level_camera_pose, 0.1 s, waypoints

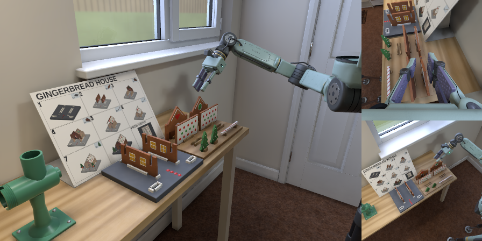R 88 287 1085, -51 71 -49, -68 2 73, 26. Base. Camera 475, 0 38 92, 100 0 0
R522572521449571451432502573026 B500500500

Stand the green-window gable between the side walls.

R526577530457568441419500559026
